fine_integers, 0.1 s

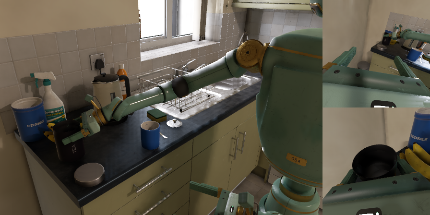R 603 -656 114, 84 -42 -34, -45 -89 1, 95. L 552 -125 121, 34 -94 0, -94 -34 0, 110. Camera 917 150 592, -64 -64 -43, -70 71 0
60348,-65594,11358,23113,-5427,16159,9537,55170,-12507,12122,14618,-10204,14611,11000

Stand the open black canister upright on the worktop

60330,-65404,9986,23125,-5448,16189,8537,55161,-12499,12154,14588,-10209,14611,11000
